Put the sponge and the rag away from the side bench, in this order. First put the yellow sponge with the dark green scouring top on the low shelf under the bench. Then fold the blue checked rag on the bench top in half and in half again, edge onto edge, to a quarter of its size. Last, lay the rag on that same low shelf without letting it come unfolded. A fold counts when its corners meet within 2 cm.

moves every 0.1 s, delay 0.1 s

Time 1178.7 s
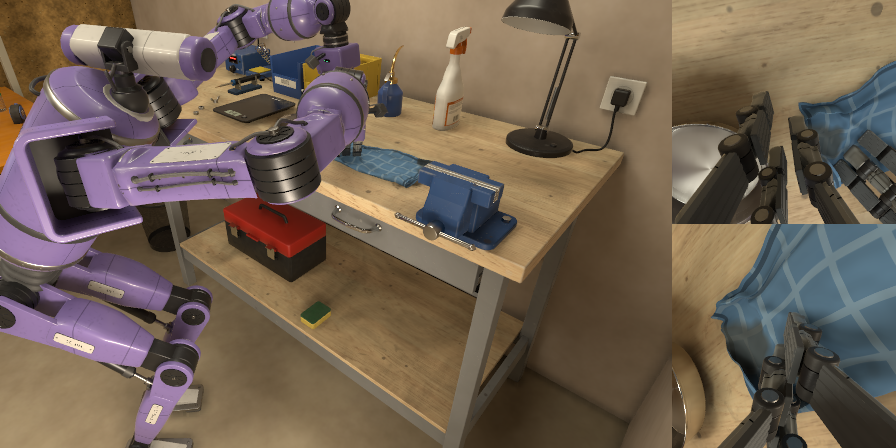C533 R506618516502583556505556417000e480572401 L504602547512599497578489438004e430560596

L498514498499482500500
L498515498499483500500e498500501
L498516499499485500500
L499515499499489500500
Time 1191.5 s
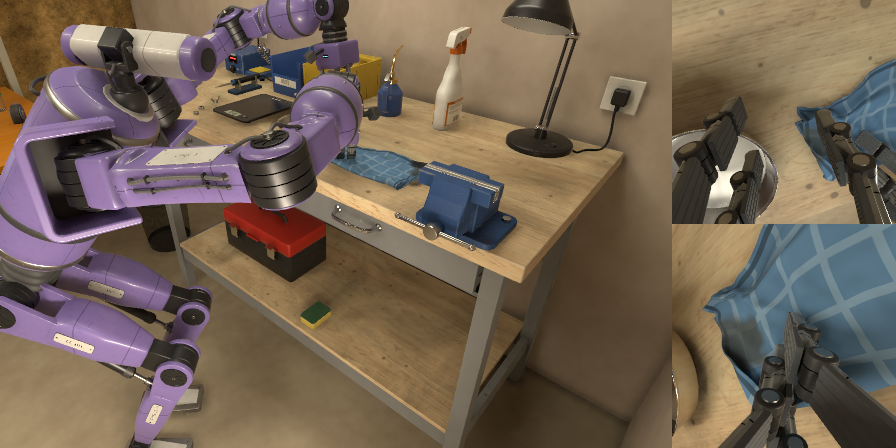C533 R502619513502583556505556417000e479572397 L504600549512598487568482429058e427561599

L500491503498517499519
L501490504498517499500
L500490504498517499518
L500490503498517498500
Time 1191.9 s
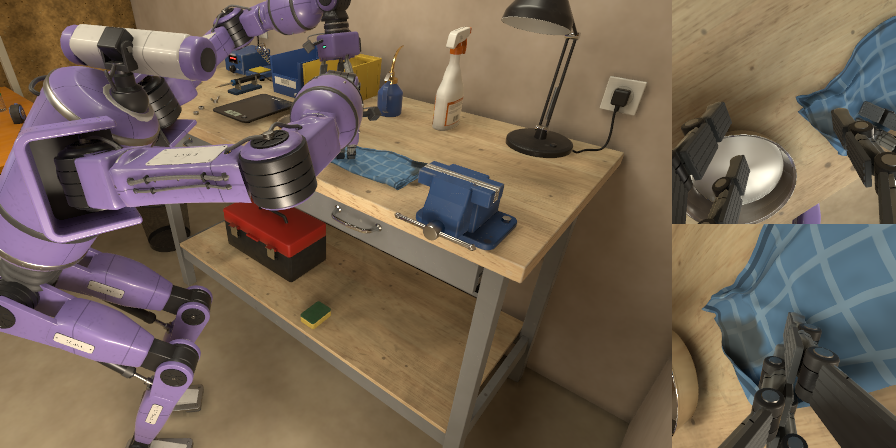C533 R502619513502583556505556417000e479572397 L504595551509598481547478414085e426561599

L500490503499516499512
L500492503499513499500
L501494502499510499500
L500497502499505500500
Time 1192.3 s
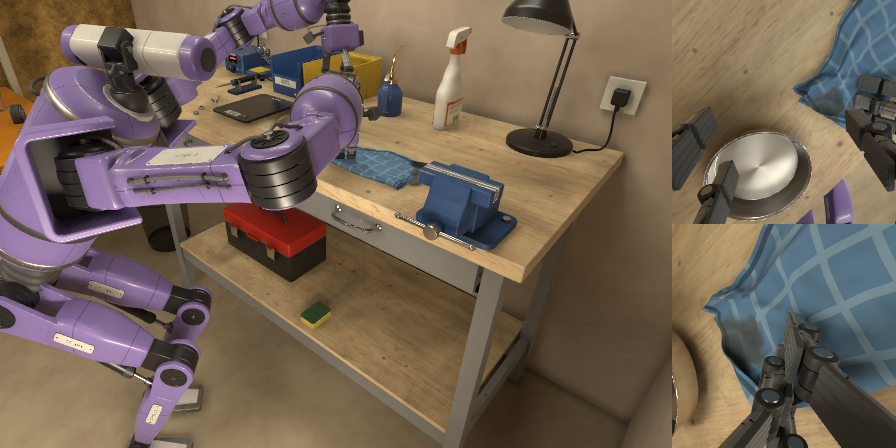C533 R502619513502583556505556417000e479572397 L504591552507597476526475407102e427560598

hold
L500501500500500500500
hold
L501501500501501500489
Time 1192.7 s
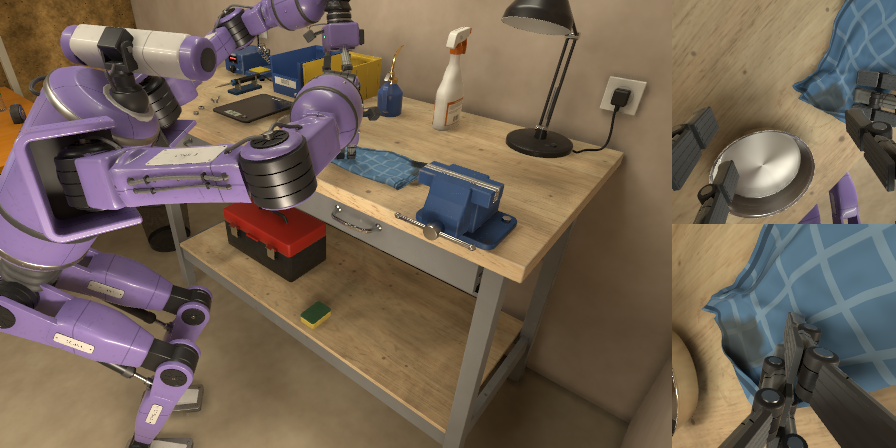C533 R502619513502583556505556417000e479572397 L504591552506597476523475406102e428561598

L503503498501504500500
L505506496500508500470
L508509495500512500500e510498494
L510510494500515500460
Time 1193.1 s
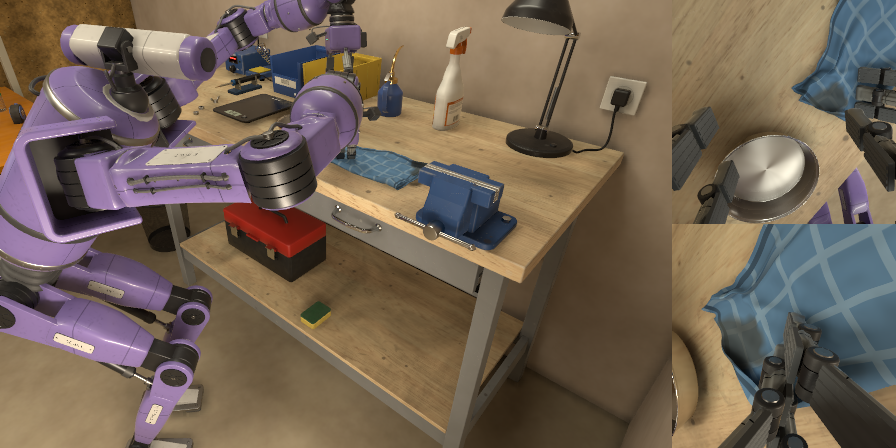C533 R502619513502583556505556417000e479572397 L506592551504597476514475404101e429561597

L511511493501516500460
L511512493501516500460
L510511493500515499471
L509511494500515499469
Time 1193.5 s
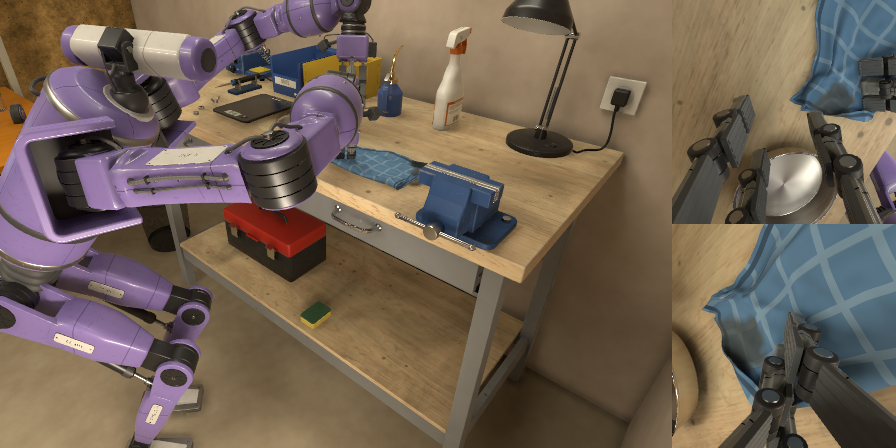C533 R502619513502583556505556417000e479572397 L511597548498597476490476403036e436561593

L509512494501514500500
L508512494501514500484
L507513494500515500500
L507515494500515501495
